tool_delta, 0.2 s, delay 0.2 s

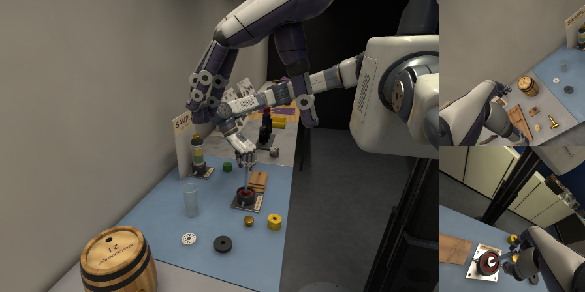R 85 437 753, -1 100 -1, 81 0 -58, 15, tips 15 25 124, 15 68 125, 7 43 74, -10 40 66, -21 39 59. L 39 77 253, 0 100 0, 94 0 -34, 96, tips 15 12 123, 21 -106 124, 4 -106 125, -13 -107 122, -28 -104 102. Base. Camera 608, -1 42 91, 100 4 0

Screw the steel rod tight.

R502500501501501498493t500505500i500495500m500500500r500500500l500500500 L501500500 B500500500
